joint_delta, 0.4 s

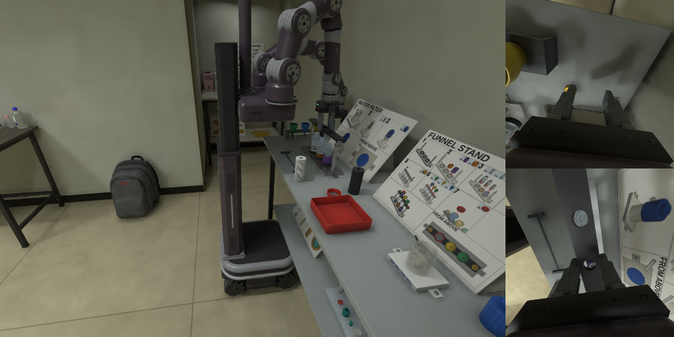R joints -23 13 38 117 -1 11 114, 308 -83 175, 0 0 -100, 100 1 0, 38. L joints 5 57 29 63 18 33 -110, 523 189 59, 0 -17 -99, 100 0 0, 51. Torso joints 830. Base. Camera -199 -1138 533, 14 88 -46, 99 -15 0

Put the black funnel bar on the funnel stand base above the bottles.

R504512509495499485502491 B500500500
